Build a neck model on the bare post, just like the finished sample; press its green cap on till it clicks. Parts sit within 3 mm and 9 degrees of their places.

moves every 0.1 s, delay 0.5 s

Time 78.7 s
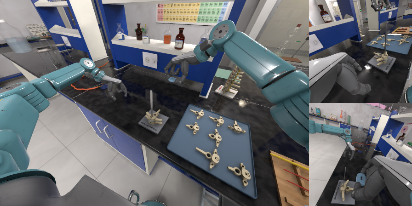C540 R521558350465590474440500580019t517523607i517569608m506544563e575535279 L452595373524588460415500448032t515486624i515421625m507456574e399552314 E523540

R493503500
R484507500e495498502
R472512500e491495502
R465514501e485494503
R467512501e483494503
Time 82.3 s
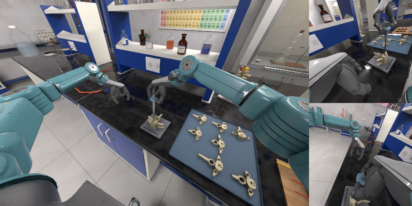C540 R498581348465589472440501580019t517523607i517569608m506544563e567544280 L453595373524588460414500449032t515486624i515421625m507456574e400552314 E523540

R501529500
R501518500
R501511500
hold
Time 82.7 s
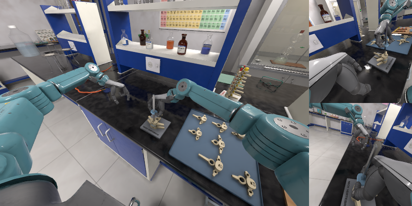C540 R498603347465589472440501580018t517524606i517569608m506544563e564555279 L453595373524588460414500449032t515486624i515421625m507456574e400552314 E523540

hold
hold
Rt500502500i500496499 Lt500499500
R501500500t499500500i500499500
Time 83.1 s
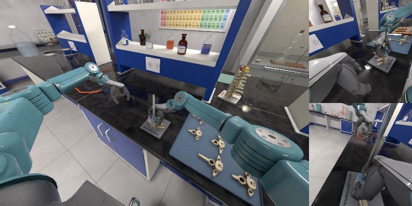C540 R498614347465589472440501580018t517524606i517569608m506544563e561560279 L453595373524588460414500449032t515486624i515421625m507456574e400552314 E523540

Rt500499500i500501500
R501499501t500498500i500502500 L501500499
R503492502t500497500i500502500 L506499493500498500500
R507483505t499496500i499503499 L512499484500496500500
R518476509500499499500t499495500i499506499m500499504 L523497470500493500500
R528475510500497498500m500499507 L532496459500490500500
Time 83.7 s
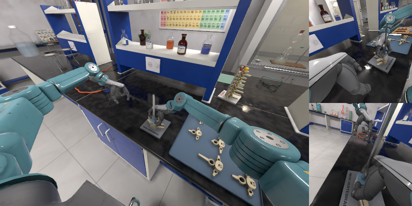C540 R498614347465589472440501580018t517524606i517570608m506544563e561560279 L453595373524588460414500449032t515486624i515421625m507456574e400552314 E523540

R531481494501493496500m500499507 L534495457500489499500
R530490475502489493500m500500506e546489494 L532495460499489499500
R533494462502486490500m500500504 L534496461499489499500
R538493453502484489500 L539498457500488499500
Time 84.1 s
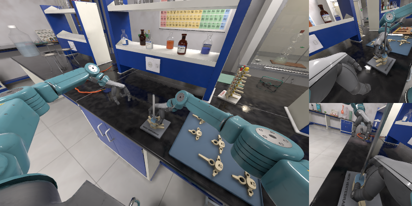C540 R501610349465589472440501580024t517520606i516573608m506544563e562557279 L457595368525588461416500445032t515485624i515421625m507456574e394551309 E523540

R541492447502482488500 L543500453500487499500
R541492444502480487500e548481477 L548502453499486499500
R541493444501480487500m500500501e541480477 L552506455499486499500
R543494446500480488500e538483474 L555509460499486499500e535523532
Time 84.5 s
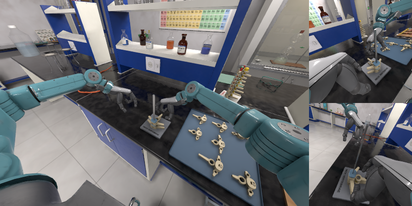C540 R514603344476592471431505572028t516517606i516577607m506543572e577552277 L471593351531588465426499432031t515485624i515421625m507456574e386548301 E523540

R546496448499480490500e535488471 L558510464500485499500e552531539
R549498450497481492500e533492469 L560512467500485499500e568538539
R552500453495481493500e530496468 L560515469500485499500e580543531
R556501459494482495500e527499467 L560517470501485499500e587543520
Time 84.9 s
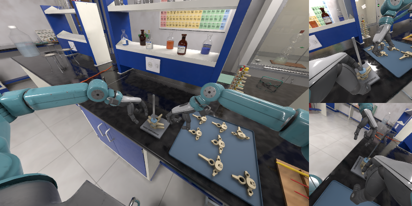C540 R532600321501596472416516552028t516517606i516577607m506543573e599545267 L490594332538588472440500420031t515485624i515421625m507456574e389550305 E523540

R559501463493482497500e524500467 L560518470501486499500e590539506
R561503465491483499500e521502467 L560518471500486500500e589534494
R561504465491483502500e518503467 L560519473500486500500e586528484
R561504465491484504500e516504466 L560518473500486500500e580521475
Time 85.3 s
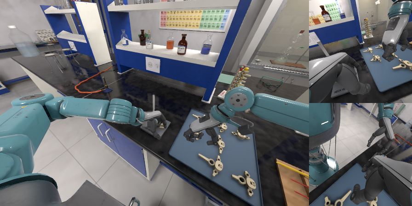C540 R553598300522594474408529527028t516517606i516577607m506543574e613541253 L515599316544588480458500409031t515485624i515421625m507456574e416566320 E523540

R561504465491485506500e513504468 L555518474501488499500e569515470
R561504466490485508500e510504471 L540519480501491499500e547511473
R562504467490485510500e507505477 L524519489500494500500
R561504469490486511500e505505480 L511515497
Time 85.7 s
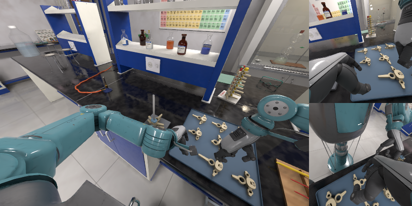C540 R578599284531591472406533500028t516517606i516577607m506543574e623541238 L541606304548587489478500402031t515485624i515421625m507456574e454580318 E523540

R556504471491488511500e503504488 L503511500
R544503476493491508500e502501495 L500506501
R531502483495493505500e500495498
R518502490497496503500e500495503
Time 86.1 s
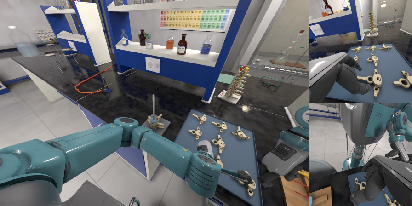C540 R604600269528590468405521475028t516517606i516577607m506543574e627543225 L561614294549587498494501400031t515485624i515421625m507456574e475585307 E523540

R509501496498498502500e499496502
R504501499
hold
hold
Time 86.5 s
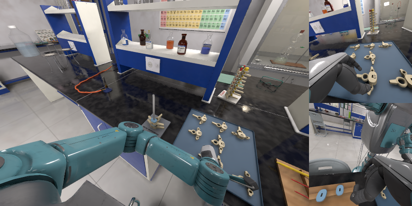C540 R624601257520590462409503460028t516517606i516577607m506543574e628543221 L562618294549587498495500400031t515485624i515421625m507456574e476586306 E523540

hold
L504503500
L509506500
L515509500
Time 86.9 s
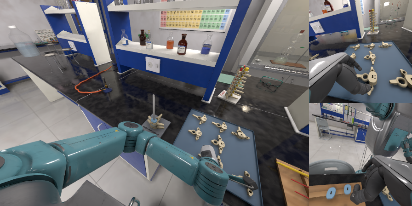C540 R628602255518590460410500457028t516517606i516577607m506543574e628543222 L563618294549587498495500400031t515485624i515421625m507456574e476586306 E523540

L518511500
L513511500
L506511500
L501510501
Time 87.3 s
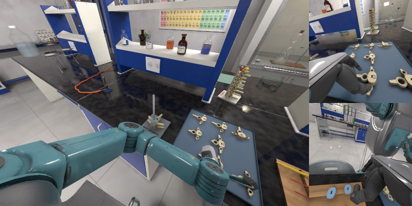C540 R628602255519590460410500457028t516517606i516577607m506543574e628543222 L564619294549587498495500400031t515485624i515421625m507456574e477587306 E523540

L499507500
L498504500
hold
hold
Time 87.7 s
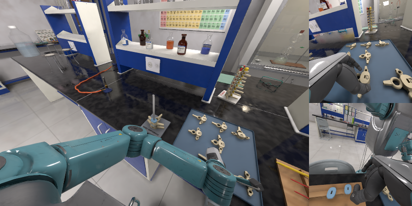C540 R628602255519590460410500457028t516517606i516577607m506543574e628543222 L570624294549587498495500400031t515485624i515421625m507456574e480588302 E523540

hold
R499511500 L501501500t500495500i500505500
R499522501500499500500
R499531501 L500501500i500505500
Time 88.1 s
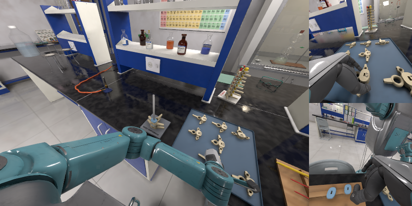C540 R628602255519590460410500457028t516517606i516577607m506543574e628543222 L569626294549587498495500400031t515485624i515421625m507456574e479589302 E523540

R499533501 Lt500496500i500505500
R500526501 Lt500496500i500505500
R500515501 Lt500496500i500502500
R500506500 Lt500498499i500503499
L500499500t500494499i501507499m500500498
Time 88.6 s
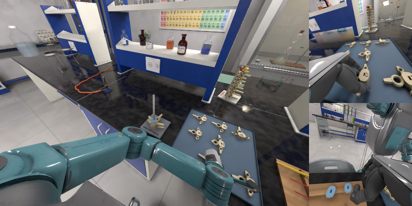C540 R628608255519590460410500456028t516517606i516577607m506543574e628546224 L570626294549587498495500400025t515481624i515425625m507456574e479589302 E523540

L500491500t501491498i502511498m500500497
L500481501t501490498m500500497e502492507
L496473505500503500500t501489498i501510498m500500497e497487514
L490467511500507500500m500500497e488484521
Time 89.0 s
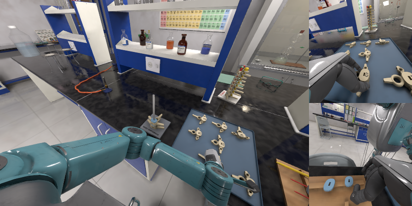C540 R628618256519590460410500456028t516517606i516577607m506543574e627550226 L569626294549587498495500400023t515480625i515428626m507456574e479589302 E523540

L480460519500514500500m500500497e471480532
L472455526500521500500m500500497e455474538
L468452531500525500500e445468538
L467449532499526500500m500500497e442463532
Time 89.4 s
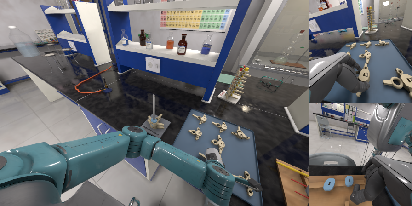C540 R628618256519590460410500456028t516517606i516577607m506543574e627549226 L569621294549587498495500400021t515479624i516429625m507456571e479585305 E523540

L466449533499526500500e442461525
L466449534500526500500
L466449533500526500500m500499498
L466449533499526500500
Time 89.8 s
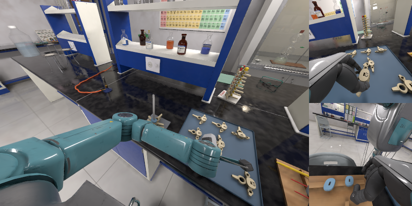C540 R628618256519590460410500456028t516517606i516577607m506543574e627549226 L560603303548587486472501404021t515479624i515429625m507456567e463575319 E523540

L464452536499526500500
L462457539499527500500
L458468541499528500500
L455478542499528499500
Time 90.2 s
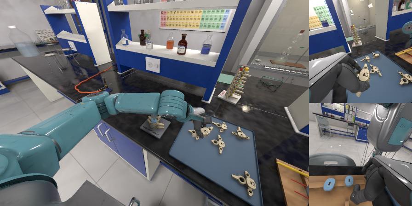C540 R628618256519590460410500456028t516517606i516577607m506543574e627549226 L545582316539587470438500422021t515479624i515429625m507456564e440559328 E523540

L453489544499527499500
L454496544500525500500
L463501536500520501500
L473505526500515501500
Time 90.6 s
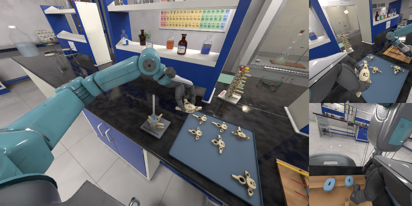C540 R628618256519590461410500456028t516517606i516577607m506543574e627549226 L529563331524587457413500451021t515479624i515429625m507455563e430550328 E523540

R500500500 L485509514500508501500
L494512505500503501500
L499509500
L500505500
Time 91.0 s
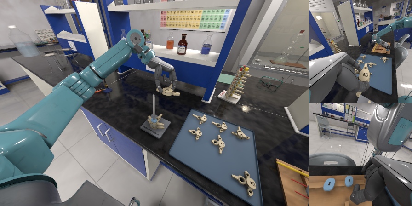C540 R628618256519590460410500456028t516517606i516577607m506543574e627549226 L509558349508587451401501486021t515479624i515429625m507455563e434547329 E523540

hold
hold
hold
L495499495502499500500
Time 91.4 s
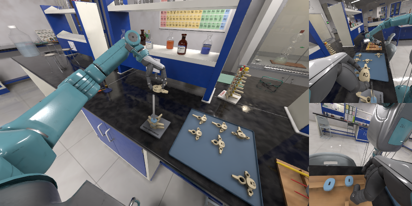C540 R628618256519590460410500456028t516517606i516577607m506543574e627549226 L503562354502587450400501497021t515479624i515429625m507455563e436547329 E523540

L490499490504498499500
L489499490503498499500
L492499493502498499500
L497501497
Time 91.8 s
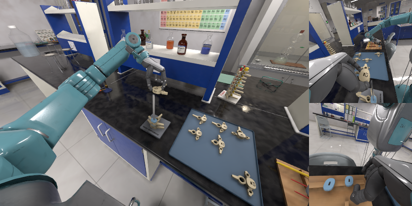C540 R628618256519590460410500456028t516517606i516577607m506543574e627549226 L503563354502587450400500497021t515479624i515429625m507455563e436547329 E523540

L499505499
L500507500
L500506500
hold
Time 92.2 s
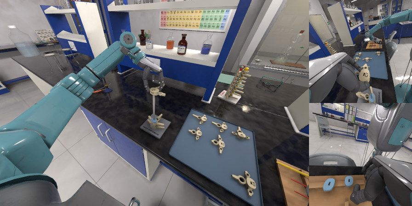C540 R628618256519590461410500456028t516517606i516577607m506543574e627549226 L500562351504589454400502494021t515479624i515429625m507455563e428549328 E523540

L500501500
hold
hold
R502504497 L500510500
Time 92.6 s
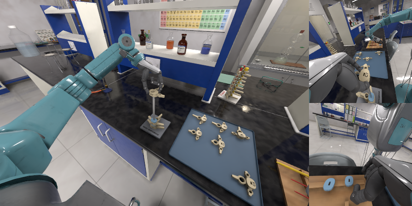C540 R628618256519590460410500456028t516517606i516577607m506543574e627549226 L499565350504589454400502494021t515479624i515429625m507455563e427551327 E523540

R504509492 L500521500
R507514487 L500535500e493513496
R508517485 L500544500
R507516487 L500549500
R505514492 L501550500
R503511496e499501500 L501551501
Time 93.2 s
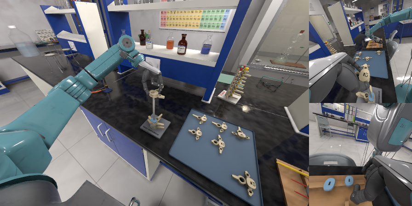C540 R628619255519590460410500456028t516517606i516577607m506543574e627550225 L499568350504589455400502494021t515479624i515429625m507455563e426553327 E523540

R501508499e499500503 L500549501
R500504501 L500538501
L500525500
L500514500
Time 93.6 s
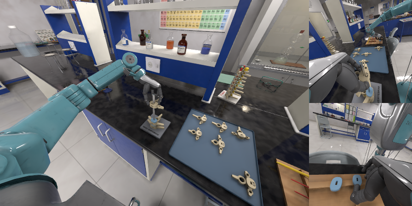C540 R631626249519590460410500456028t516517606i516577607m506543574e628553223 L499587350504589454400502494021t515479624i515429625m507455563e424561324 E523540

L500508500
hold
hold
R500501500t500503500i500497500 Lt501492499i500508499
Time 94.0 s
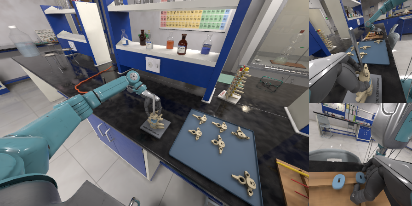C540 R632629249519590460410500456028t516517606i516577607m506543574e627553224 L500605351504589454400502494021t515479624i515430625m507455563e425568322 E523540

Rt500505500i500495500 L500500500t500497500i500503500
R500501500i501495500 Lt500501500i500499500
Ri501495500 L500499500t500501500
Rt501502500i501495500 L500493501t500502500i500498500
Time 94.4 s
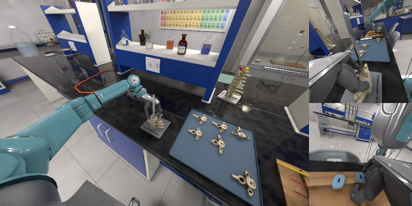C540 R632628249519590461410500456028t516517606i516577607m506543574e627553224 L500608351504589454400502494021t515479624i515430625m507455563e425569322 E523540

Ri500495500 L499486504t500502500i500497500
Rt500498500i500499500 L495480518t500504500i500494500m500500502
Rt499501499i500498499m500500498 L488480532500497500500t500503500m500501505
R501499500t500504499i501496498m500500497 L470484533500491500500m500500506
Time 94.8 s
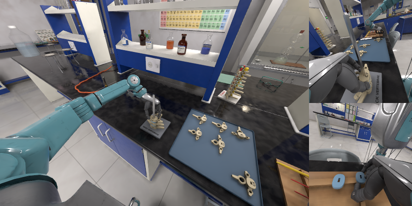C540 R632629249519590460410500456021t516522606i517572608m506543574e627553224 L500608351504589454400502494024t515481624i515428625m507455563e425569322 E523540

R500497500m500500497 L452491525499486501500m500500506e470490493
R499489500t501506498i501494498m500500497 L440495519499483501500m499500506e458492488
R498481501m500500497 L438497517500481501500e456493484
R493475506500503500500m500500497 L440496517500482500500m500501503
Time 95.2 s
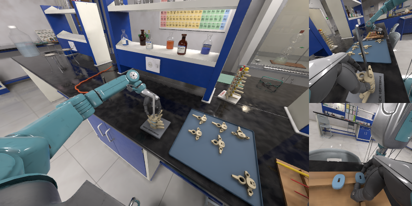C540 R632629249519590460410500456021t517521607i517569608m506543574e627553224 L497600358505589455400502492030t515484624i515423626m507456565e428565324 E523540

R484471513500506500500t500505499m500500497 L445495515499484500500
R472469523500511500500i501493498m500500497 L457496511499487501500
R461468532500515500500 L470497508500491501500
R455467536500517501500m500500497e497489515 L482499505500495500500
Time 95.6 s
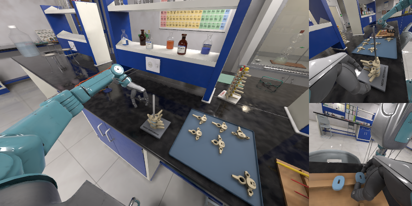C540 R632624249519590461410500456018t517523606i517569607m506543570e628551222 L475597368515589456405501468030t515484624i515422625m506456573e413561320 E523540

R454467537500517501500e496488517 L490500503500497500500
R453467538500518500500e495489518 L495500501
R453467539500518500500m500501499e494489518
R452466538500518501500e493489519
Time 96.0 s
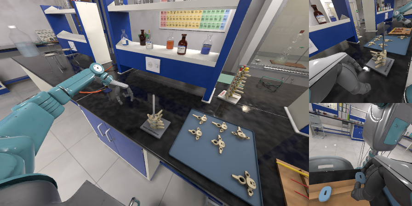C540 R620611258514590459405501470018t517523606i517569608m506543566e628547224 L456596373523588460413500451030t515484624i515422625m506457574e403559315 E523540

R452465537500518501500e492488519
R452464537500518501500e490486521
R452465537500518501500e489485520
R453467537500519501500e488484520
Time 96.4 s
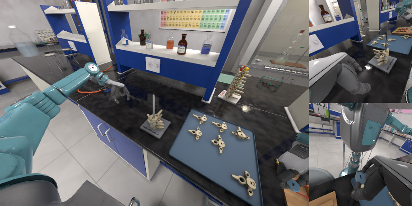C540 R600597274503590456400501495018t517523606i517569608m506543564e626541231 L453595374524588460414500448030t515484624i515422625m506457574e402558314 E523540

R453468537501519501500
R452471538501518500500
R450476539501518500500e481484523
R449481541501519501500e478485525
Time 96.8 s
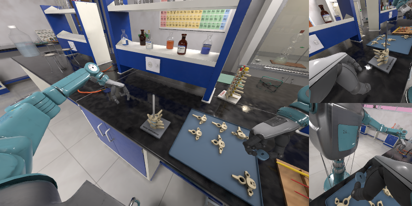C540 R579582290492590456402501521018t517523606i517569608m506544563e622536240 L453595374524588460414500448030t515484624i515422625m506457574e402558314 E523540

R449484543501519501500e474486526
R448488543501519500500e470486527
R446492543501519500500e466488528
R445496544501519500500e461490528
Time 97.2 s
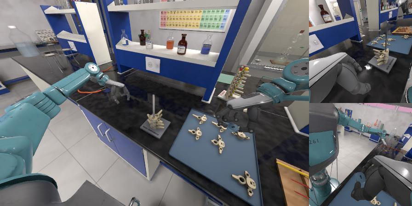C540 R558569306481590460411501546018t517523606i517569608m506544563e615529250 L453595374524588460414500448030t515484624i515422625m506457574e402558314 E523540

R445499544501518500500e456491527
R446501544501518500500e452493525
R448502542502518500500e449494523
R457505535502515500500e455500518
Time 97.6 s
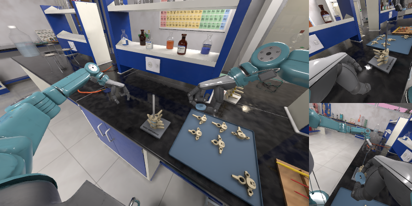C540 R536564324471590467426501568018t517523606i517569608m506544563e602524262 L453596374524588460414500448030t515484624i515422625m506457574e402558314 E523540

R468506526502511500500e466506513
R483509516501506500500e482511507
R494511507501503500500e496512504
R500508502
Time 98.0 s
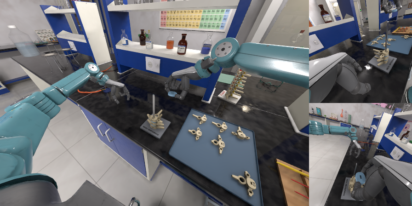C540 R513563343463589475446501584018t517523606i517569608m506544563e581520273 L453595374524588460414500448030t515484624i515422625m506457574e402558314 E523540

R501505500
hold
hold
hold
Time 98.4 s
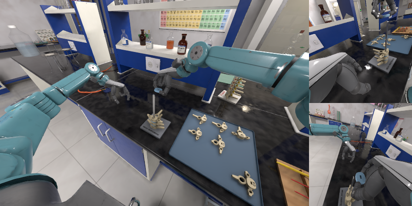C540 R504566350461590479455501589018t517524606i517569608m506544563e572524277 L453595374524588460414500448030t515484624i515422625m506457574e402558314 E523540

R494500498501501501500e502503500 Le500500499
R489501495501503501500e503504500
R488501495501503501500e502502500
R491501497500502501500e501504500
R495503498500501501500
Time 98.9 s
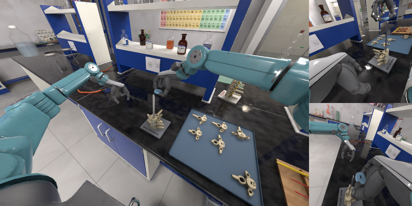C540 R504568350461590480455500590018t517524606i517569608m506544563e573524277 L453595374524588460414500448030t515484624i515422625m506457574e402558314 E523540

R498506500
R501506501e501506501
R501507500e502509501
R501505500e501505501
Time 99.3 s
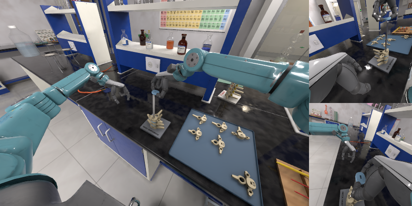C540 R500568349459589483459498591018t517524606i517569608m506544563e574526277 L453596374524588460414500448030t515484624i515422625m506457574e402559314 E523540

Rt498504499m500501499e501503500
hold
hold
R500512500500500499500
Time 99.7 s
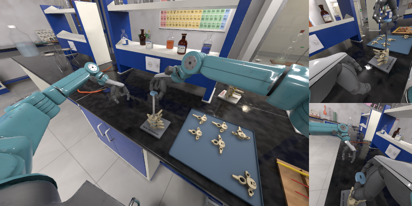C540 R499570349458589483459498591018t517523606i517569608m506544563e574529278 L453595374524588460414500448030t515484624i515422625m506457574e402558314 E523540

R500525500e502520502
R500539501501500498500e502531502
R500548502502500498500e499535503
R500553501502500497500e497537501
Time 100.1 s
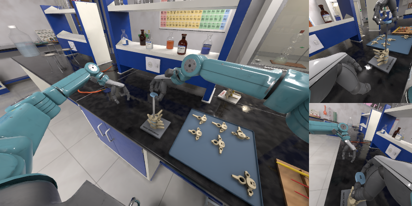C540 R499571349458589483459498591019t516523607i517569608m506545563e574529278 L453595374524588460414500448030t515484624i515422625m506457574e402558314 E523540

R502554500501500497500e497535499
R502544500501500498500e496529499
R501533501e496525498
R501521501501500499500e497517498
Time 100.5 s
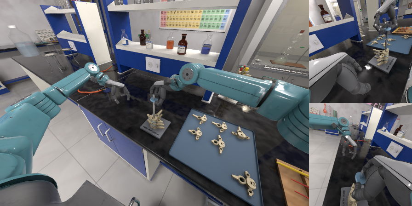C540 R499583349460590484459498591019t516523607i517569608m506545563e575540279 L453595374524588460414500448030t515484624i515422625m506457574e402558314 E523540

R501512501
hold
hold
hold
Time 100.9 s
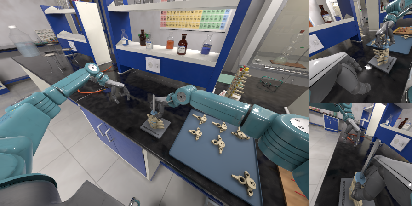C540 R499604349463592485459498591019t516523607i517569608m506545563e573554278 L453596374524588460414500448030t515484624i515422625m506457574e402558314 E523540

Rt500502499i501497499 L502491501500499500500
Rt499500500i500499500 L504479501500497500500
Rt500499500i500501500 L507462500499495500500
R501499500t499498500i500501500 L510447499499494500500e495479500
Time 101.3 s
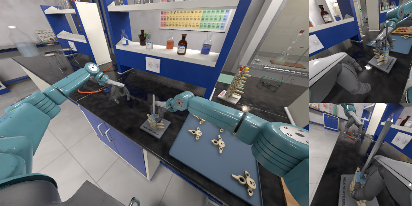C540 R499608349464592486459498591019t516523607i517569608m506545563e572556278 L453595374524588460414500448030t515484624i515422625m506457574e402558315 E523540

R503492501t499497500i500502499 L512436498500492500500
R507484503t499497500i500503499 L513432497500491500500
R519478506t499495501i499507500m500499504 L519434496500491499500
R533478507t500497500m500498507 L528439496500491499500
